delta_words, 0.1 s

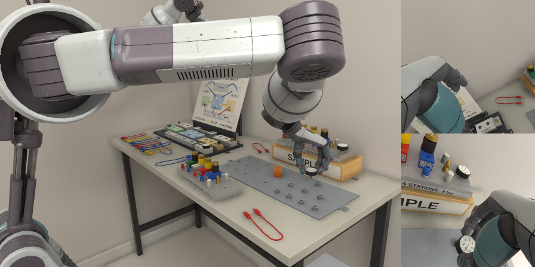R 359 446 978, 4 100 0, 100 -4 4, 31, tips 21 31 153, 33 83 154, 9 84 154. L 51 46 1351, 0 100 0, -79 0 -62, 119, tips 22 14 152, 30 -130 154, 6 -130 154. Camera 1372, -2 29 96, 100 7 0

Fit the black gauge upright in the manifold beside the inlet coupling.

R left 52 up 1 near 2 tipaway 0 close 15t501514497i499494499m499493498 L right 0
